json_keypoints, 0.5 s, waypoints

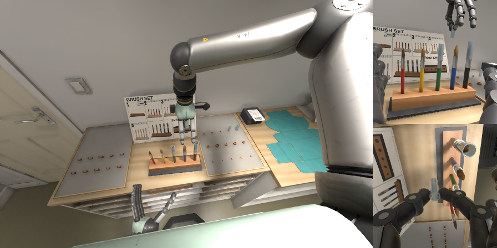R 495 -58 270, 0 0 -100, -100 0 0, 8, tips 0 -14 145, 23 77 145, 0 12 146, -23 78 145. L 268 94 164, 90 -32 31, -33 -94 0, 126, tips 0 76 145, 23 -74 147, 0 -74 147, -23 -74 147. Base. Head -8 48. Camera 130 -12 701, 66 -9 -74, -14 -99 0
{"right": {"points": [495.2, -57.7, 390.3, 509.4, -58.0, 270.3, 481.1, -58.1, 270.3], "thumb": [0.0, -14.1, 144.6], "index": [23.0, 77.4, 145.0], "middle": [0.0, 11.9, 146.4], "ring": [-23.0, 77.8, 145.2]}, "left": {"points": [160.8, 131.8, 126.5, 243.9, 25.0, 163.9, 292.7, 162.7, 163.4], "thumb": [0.0, 75.7, 144.8], "index": [23.0, -73.6, 147.0], "middle": [0.0, -73.8, 146.8], "ring": [-23.0, -73.8, 146.8]}, "base": [0.0, 0.0, 0.000], "head": [-0.140, 0.839]}

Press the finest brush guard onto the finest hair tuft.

{"right": {"points": [448.3, 108.1, 374.1, 458.2, 107.6, 254.1, 438.2, 107.5, 254.1], "thumb": [0.0, -8.0, 142.3], "index": [23.0, 78.3, 144.8], "middle": [0.0, 0.1, 141.4], "ring": [-23.0, 78.0, 145.1]}, "left": {"points": [160.7, 132.7, 126.4, 243.9, 25.8, 163.8, 292.7, 163.5, 163.4], "thumb": [0.0, 75.8, 144.7], "index": [23.0, -74.5, 147.1], "middle": [0.0, -73.4, 146.9], "ring": [-23.0, -73.4, 146.9]}, "base": [0.0, -0.1, 0.000]}
